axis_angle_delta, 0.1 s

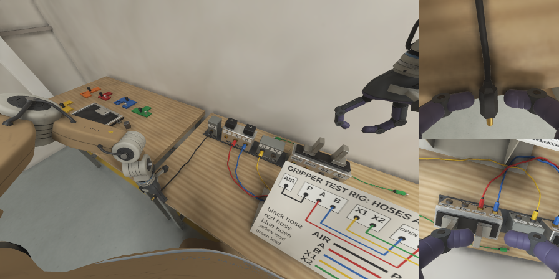R 423 -322 1202, 0 0 -100, 18 98 0, 29, tips 0 -23 130, 0 23 131. L 295 270 848, 0 0 -100, -48 -88 0, 28, tips 0 23 129, 0 -22 130. Base. Camera 96 12 1455, 68 11 -73, 15 -99 0

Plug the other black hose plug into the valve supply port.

right position: 0.0 0.0 0.0; gripper: 3.0; thumb: 0.0 0.0 0.0; index: 0.0 0.0 0.0
left position: 0.0 0.0 -0.1; rotation: 0.05 0.02 -1.00 0.2; gripper: 2.1; thumb: 0.0 -0.4 0.1; index: 0.0 0.4 0.1
base: 0.0 0.0 0.0
